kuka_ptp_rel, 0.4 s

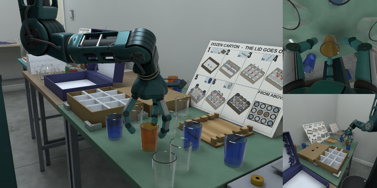R joints 64 -5 99 40 -92 94, 263 -214 68, 0 0 -100, -91 -42 0, 77, tips 0 -46 152, 41 23 153, -41 23 152. Torso joints 823. Base. Camera -238 -671 363, 69 67 -28, 70 -72 0

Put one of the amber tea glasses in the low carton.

GRIP(43.4)
SET_thumb({thumb_x 0.0, thumb_y 15.3, thumb_z 0.1})
SET_index({index_x -13.6, index_y -8.2, index_z 0.1})
SET_middle({middle_x 13.4, middle_y -8.1, middle_z 0.1})
